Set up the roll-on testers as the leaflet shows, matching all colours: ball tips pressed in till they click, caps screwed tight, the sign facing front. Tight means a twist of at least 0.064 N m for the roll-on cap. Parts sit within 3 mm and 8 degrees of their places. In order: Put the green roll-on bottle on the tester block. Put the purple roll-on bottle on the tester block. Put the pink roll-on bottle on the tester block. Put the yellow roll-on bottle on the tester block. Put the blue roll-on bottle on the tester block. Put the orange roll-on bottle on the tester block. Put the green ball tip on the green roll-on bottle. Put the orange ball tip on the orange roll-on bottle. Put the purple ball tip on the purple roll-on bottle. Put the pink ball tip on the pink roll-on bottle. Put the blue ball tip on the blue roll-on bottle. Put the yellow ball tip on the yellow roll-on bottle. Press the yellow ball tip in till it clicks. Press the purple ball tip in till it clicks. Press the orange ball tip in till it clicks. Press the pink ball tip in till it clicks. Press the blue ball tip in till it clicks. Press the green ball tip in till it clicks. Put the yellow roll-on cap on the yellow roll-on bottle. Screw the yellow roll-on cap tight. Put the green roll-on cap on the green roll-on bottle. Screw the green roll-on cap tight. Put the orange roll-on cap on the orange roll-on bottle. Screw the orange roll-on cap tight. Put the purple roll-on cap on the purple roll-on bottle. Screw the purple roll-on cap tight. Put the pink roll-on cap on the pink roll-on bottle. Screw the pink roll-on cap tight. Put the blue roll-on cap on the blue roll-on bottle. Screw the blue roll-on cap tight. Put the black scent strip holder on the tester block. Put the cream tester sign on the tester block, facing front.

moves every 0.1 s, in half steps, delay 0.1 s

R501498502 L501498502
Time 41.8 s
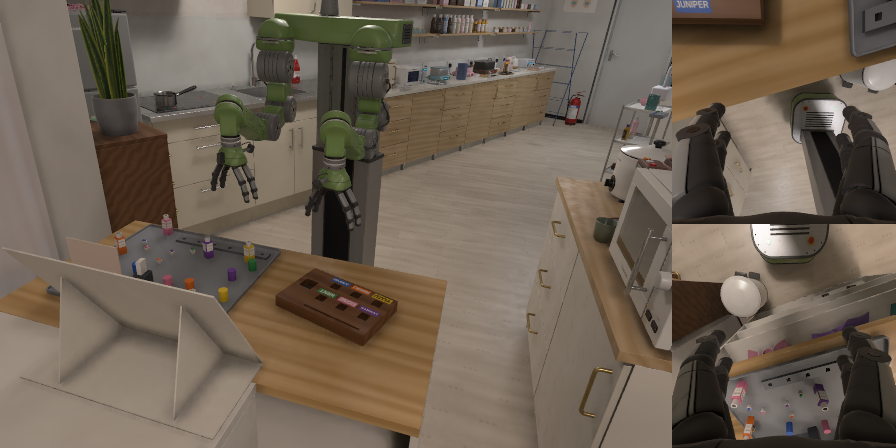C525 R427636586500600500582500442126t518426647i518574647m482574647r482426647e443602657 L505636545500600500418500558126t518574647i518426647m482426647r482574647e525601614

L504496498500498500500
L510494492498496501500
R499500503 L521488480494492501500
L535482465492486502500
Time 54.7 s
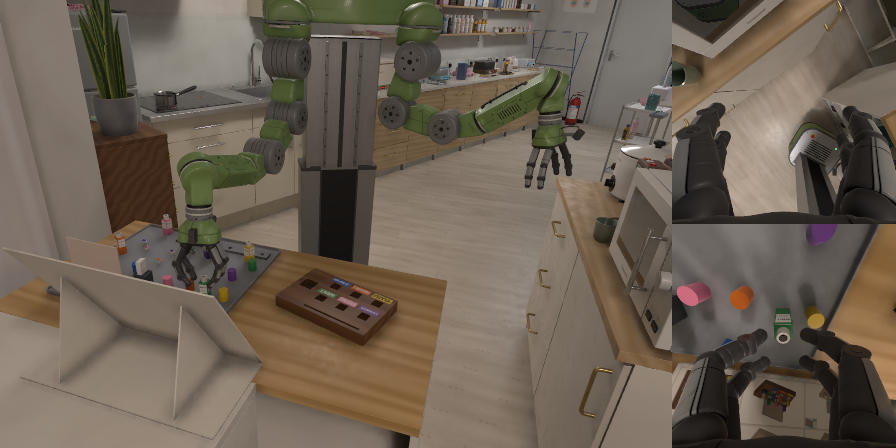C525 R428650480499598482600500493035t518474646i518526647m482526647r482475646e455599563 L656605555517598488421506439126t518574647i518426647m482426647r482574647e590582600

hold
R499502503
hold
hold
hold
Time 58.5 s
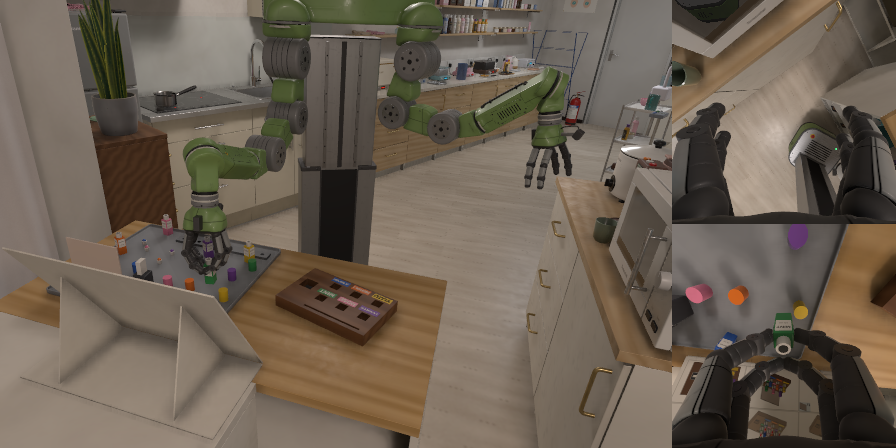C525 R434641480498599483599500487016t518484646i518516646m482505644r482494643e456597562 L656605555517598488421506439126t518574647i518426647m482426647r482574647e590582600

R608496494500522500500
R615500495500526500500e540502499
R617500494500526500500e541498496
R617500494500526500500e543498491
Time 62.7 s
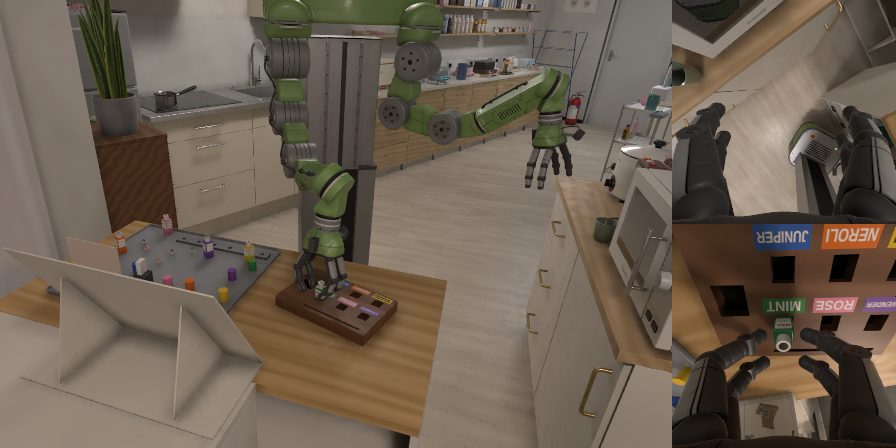C525 R497650476489598484583500444036t518474647i518526646m482525646r482474646e481600559 L656605555517598488421506439126t518574647i518426647m482426647r482574647e590582600

R483440498495500498500
R456452494486502499500
R426472490478504498500
R399486486471506497500
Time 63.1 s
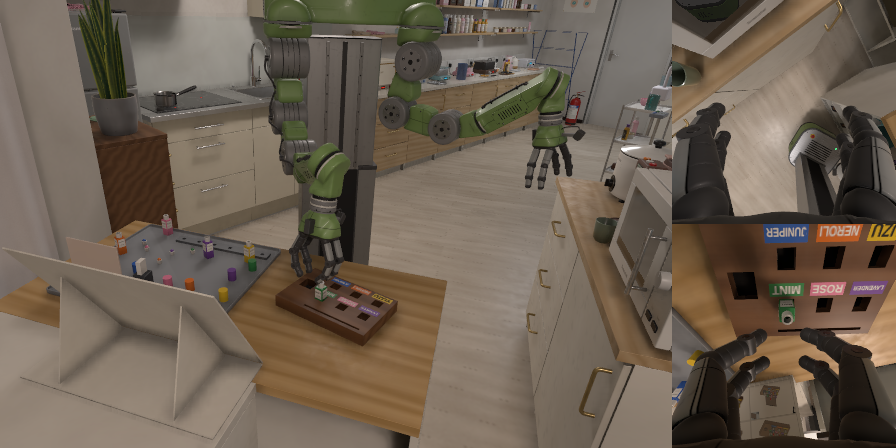C525 R493639475490597479583497444036t518474647i518526646m482525646r482474646e479599561 L656605555517598488421506439126t518574647i518426647m482426647r482574647e590582600

R384496495470508500500
R377498512476510502500
R377498530483510502500
R381500546493508504500
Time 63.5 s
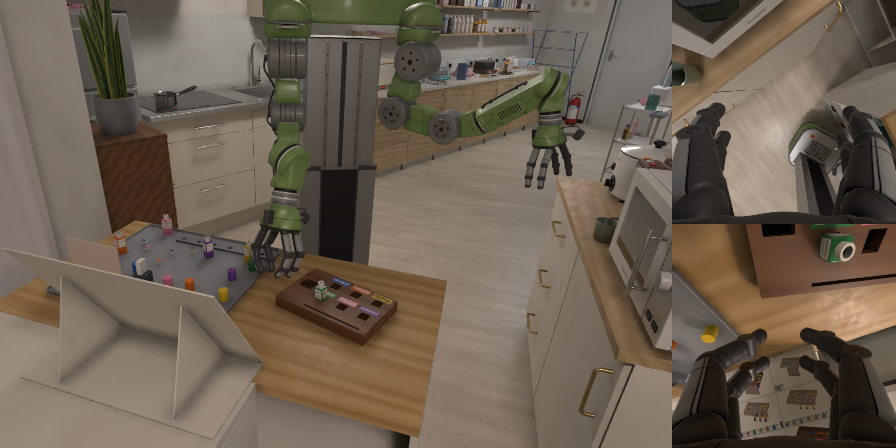C525 R469637474489591461579484441036t518474647i518526646m482525646r482474646e470605571 L656605555517598488421506439126t518574647i518426647m482426647r482574647e590582600

R388500558498508505500
R393500567503510505500
R400500576509510504500
R409502588514508501500
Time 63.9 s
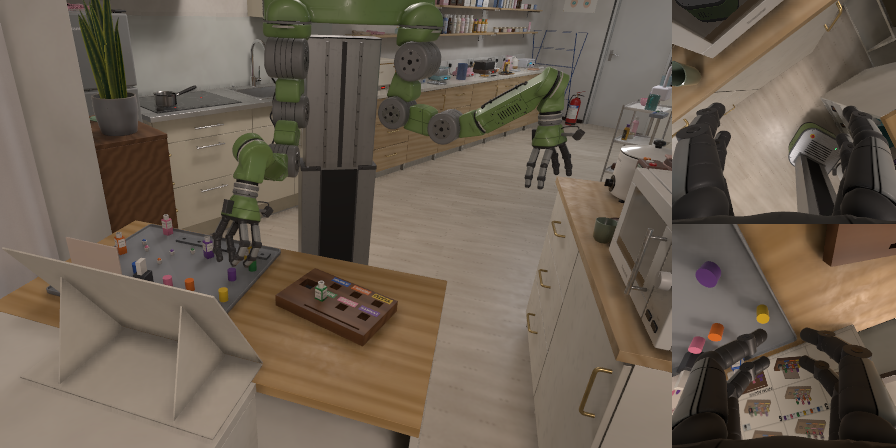C525 R444637486484590459576484437036t518474647i518526646m482525646r482474646e465608583 L656605555517598488421506439126t518574647i518426647m482426647r482574647e590582600

R419502598517508498500
R430502606520508496500
R439502610524508494500
R444502612524508494500
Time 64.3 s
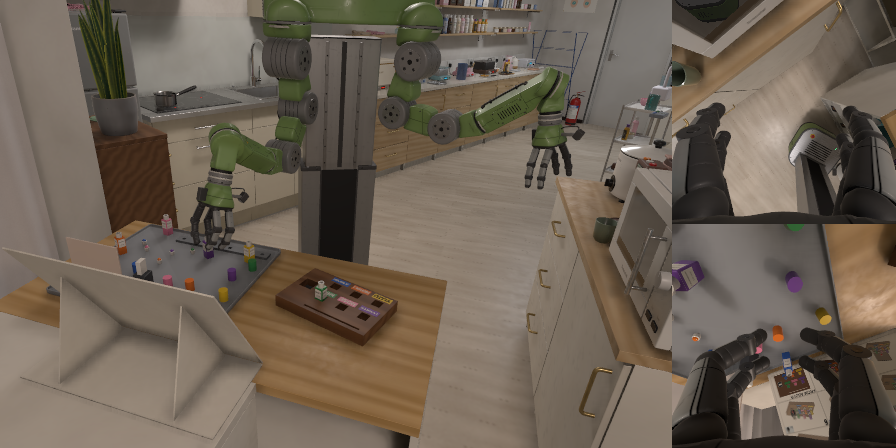C525 R426638507484594470572490431036t518474647i518526646m482525646r482474646e465607591 L656605555517598488421506439126t518574647i518426647m482426647r482574647e590582600

R449510600522508495500
R459524581520506494500e507482517 Le500502500
R474532553514504497500
R486532525
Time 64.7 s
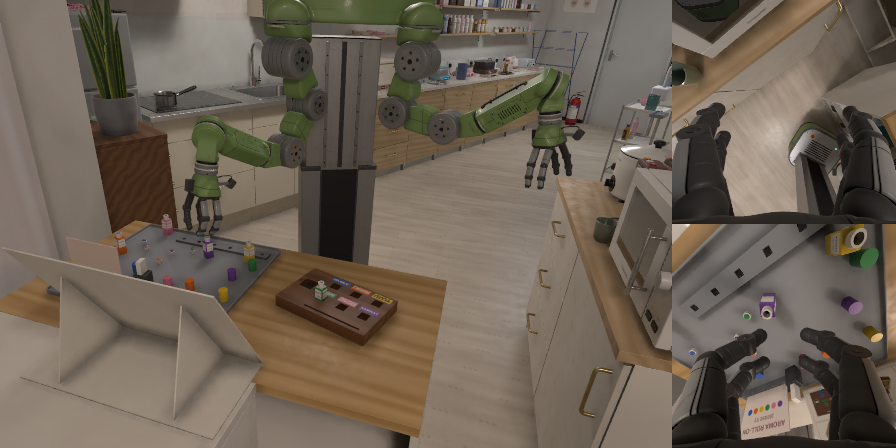C525 R415640528487598485568497427036t518474647i518526646m482525646r482474646e466604596 L656605555517598488421506439126t518574647i518426647m482426647r482574647e590582600

R496524509
R499510503
R501502502502500499500
hold
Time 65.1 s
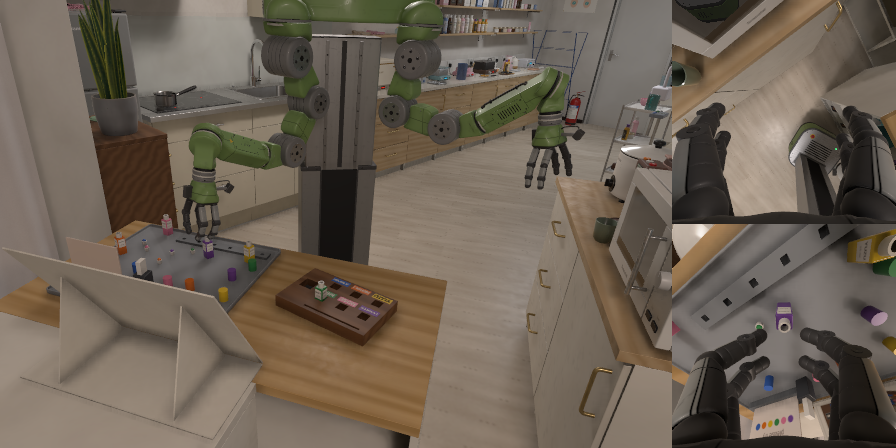C525 R414645532487598488568500426036t518474647i518526646m482525646r482474646e467605598 L656605555517598488421506439126t518574647i518426647m482426647r482574647e590582600

hold
R502508504
R504518503
R504526503
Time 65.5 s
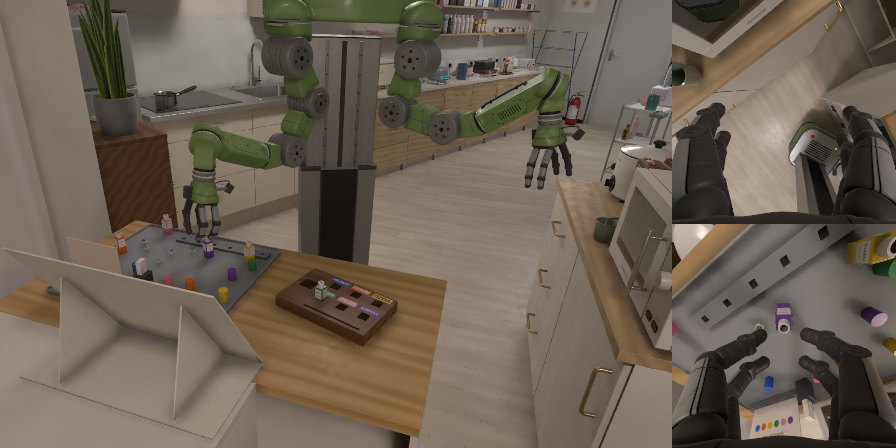C525 R414646532488599488568500426036t518474647i518526646m482525646r482474646e467605598 L656605555517598488421506439126t518574647i518426647m482426647r482574647e590582600

R501532502
R499530503
R499522503498500501500
R499510503
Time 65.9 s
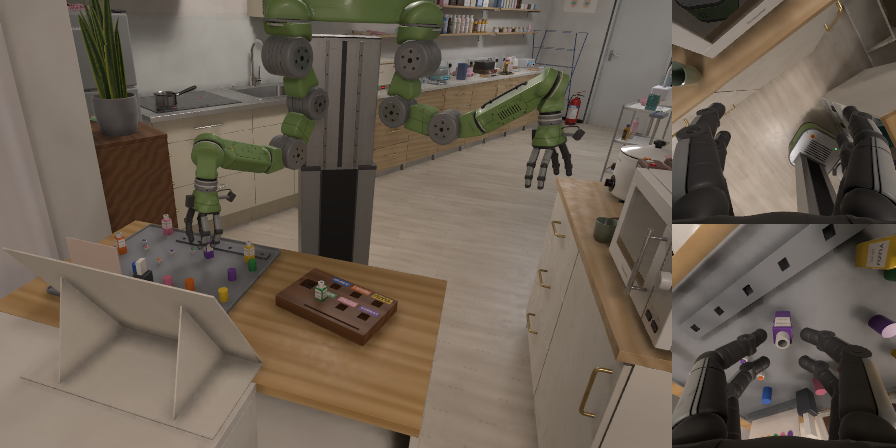C525 R415652532488599489568500426036t518474647i518526646m482525646r482474646e468607599 L656605555517598488421506439126t518574647i518426647m482426647r482574647e590582600

hold
hold
Rt500503500i500497500m500498500r500502500
Rt500505500i500495500m500496500r500504500
Rt500505500r500504500
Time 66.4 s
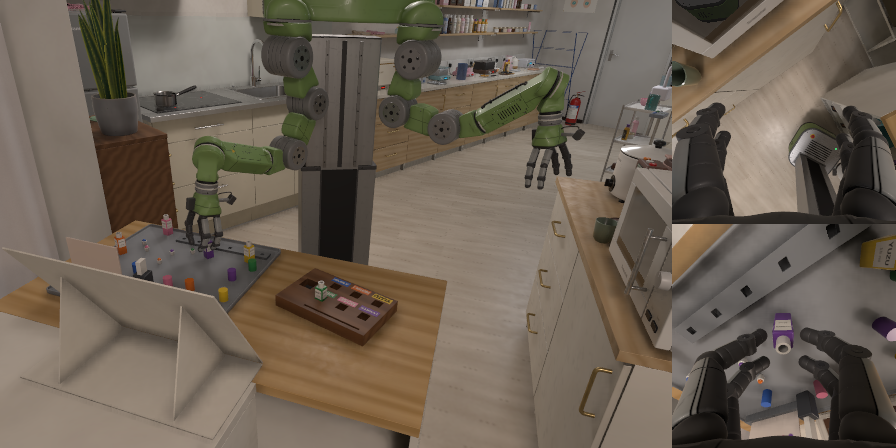C525 R415654532487598488568500426035t518475647i518526646m482525646r482475646e468607599 L656605555517598488421506439126t518574647i518426647m482426647r482574647e590582600

Rt500505500i500495500m500496500r500504500
Rt500505500i500495500m500496500r500504500
Rt500505500i500495500m500496500r500504500
Rt500505500i500495500m500496500r500504500
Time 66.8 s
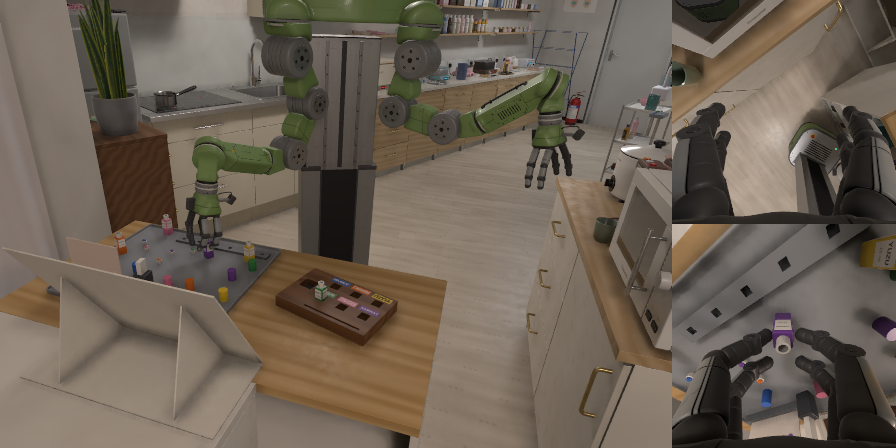C525 R415654532487598488568500426022t518481647i518520646m482520646r482479646e468607599 L656605555517598488421506439126t518574647i518426647m482426647r482574647e590582600

Rt500499500i500500499m500496500r500504500
Rt500499500i500500499m500496501r500504501
Rm500496500r500504500
Rm500496500r500505500
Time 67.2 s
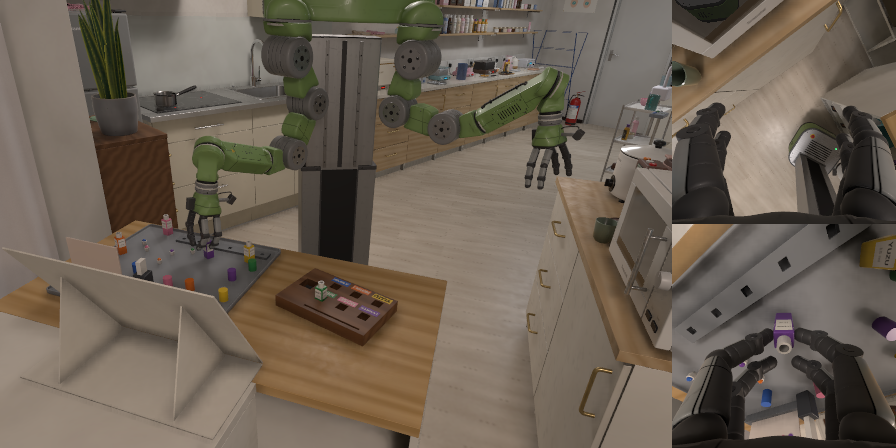C525 R415654532487598488568500426021t518482647i518519646m482516646r482484647e468607599 L656605555517598488421506439126t518574647i518426647m482426647r482574647e590582600

Ri500501501m500495500r500505500
Rt500507498i500493498m500493497r500508497
R499496503t500513495i500483494m500485493r500515493
R499494503t500518493i500476490m500480490r500521489
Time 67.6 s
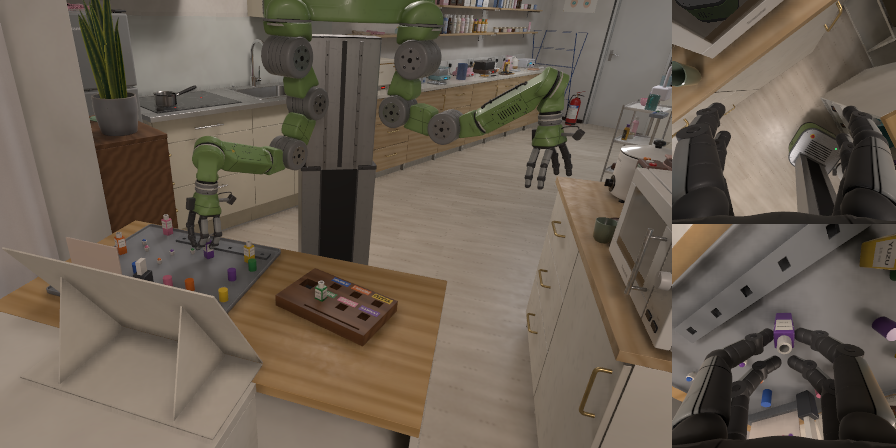C525 R415654532487598488568500426020t518483647i518519647m482510646r482490646e468607599 L656605555517598488421506439126t518574647i518426647m482426647r482574647e590582600

R498488501r500516491
R498484501i500477490
R500474500
R502466499
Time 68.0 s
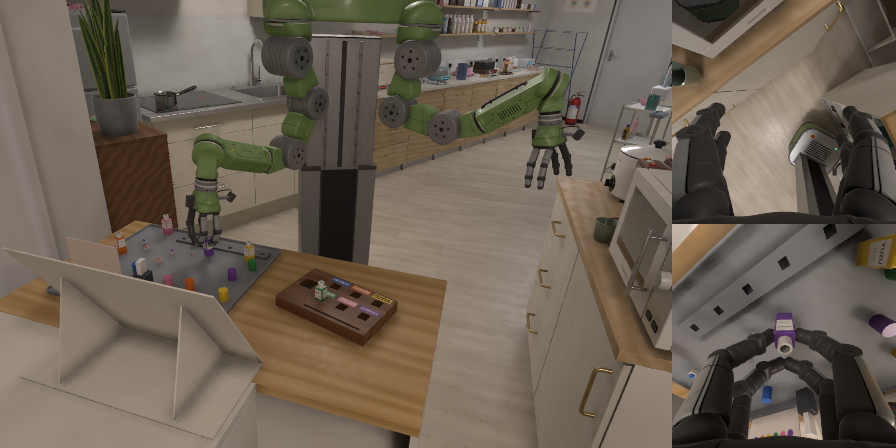C525 R414652532487598488568500426016t518485646i518517646m482506644r482495644e468607599 L656605555517598488421506439126t518574647i518426647m482426647r482574647e590582600

R500470500
R501480502
hold
hold
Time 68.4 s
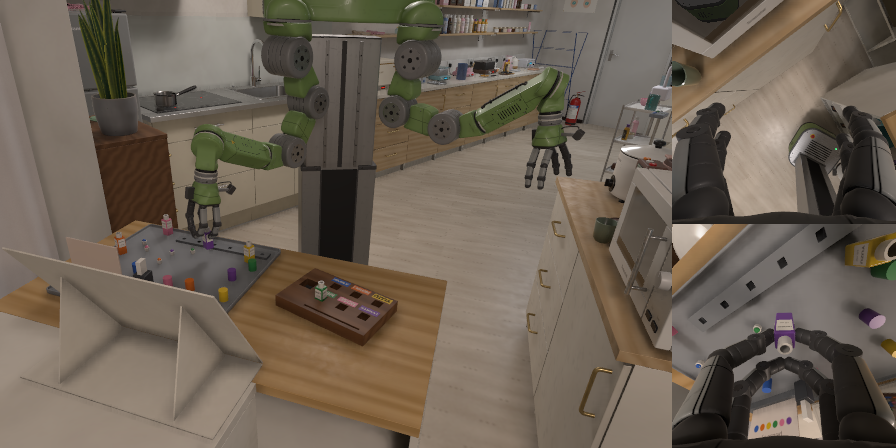C525 R415646531487598488568500426016t518485646i518517646m482506644r482495644e467605598 L656605555517598488421506439126t518574647i518426647m482426647r482574647e590582600

hold
hold
R498486501
R500470500
R508452493
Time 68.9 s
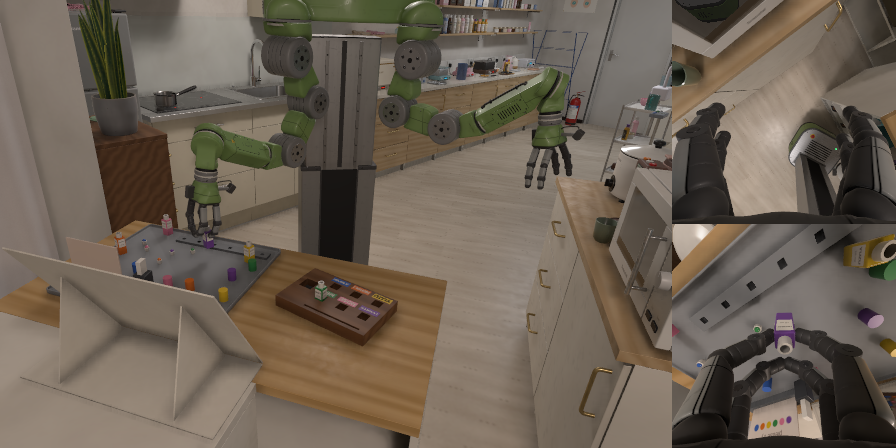C525 R415644531487598488568500426016t518485646i518517646m482506644r482495644e467605598 L656605555517598488421506439126t518574647i518426647m482426647r482574647e590582600

R520438482500498500500
R543444461500496500500
R566460442502496499500
R581478427502496499500
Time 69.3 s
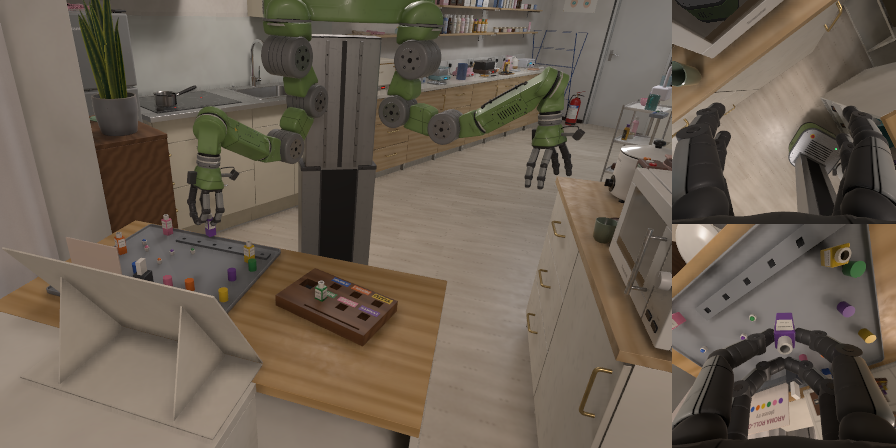C525 R420633527487598488569500427016t518485646i518517646m482506644r482495644e465601595 L656605555517598488421506439126t518574647i518426647m482426647r482574647e590582600

R590492418500494500500
R594500418499492498500
R595500419497494499500
R597500423497494499500
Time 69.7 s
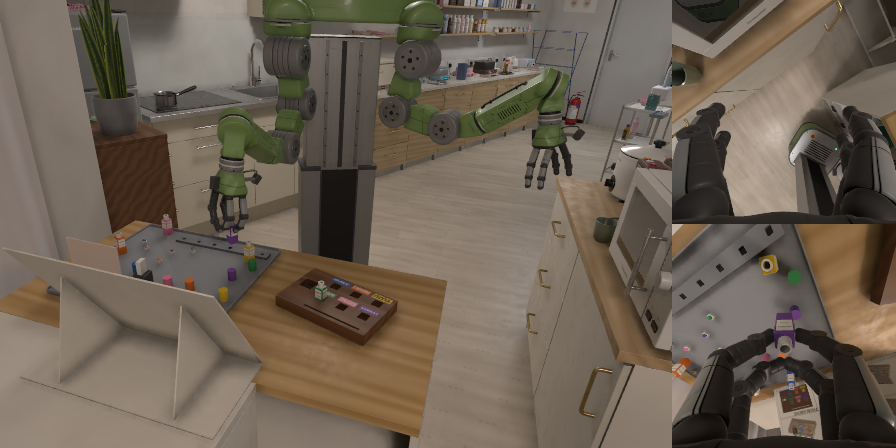C525 R439630509487599488572501430016t518485646i518517646m482506644r482495644e465599585 L656605555517598488421506439126t518574647i518426647m482426647r482574647e590582600

R599500426499494498500
R601498430498494496500e522488440 Le500502500
R604498432496492497500e529488439
R607500433497492499500e535488438
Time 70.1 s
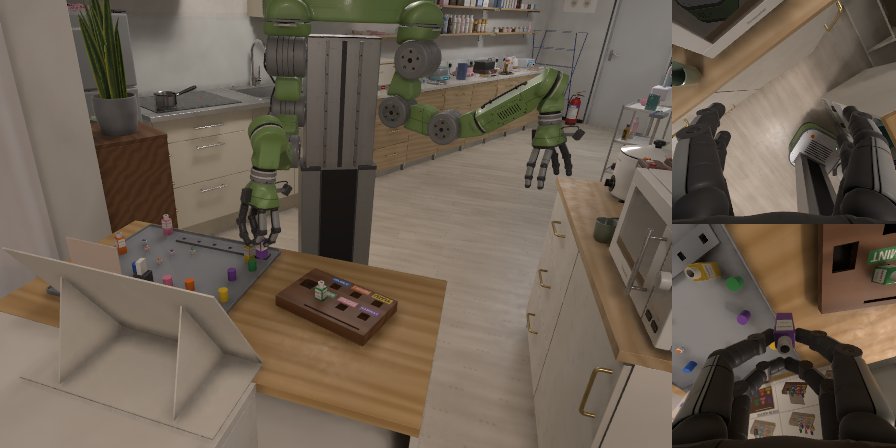C525 R461631492488599488574501433016t518485646i518517646m482506644r482495644e468597572 L656605555517598488421506439126t518574647i518426647m482426647r482574647e590583600

R606500436497494499500e539482438
R607498438496494497500e544482438 Le502498499
R608498439496492497500
R609498441497492499500
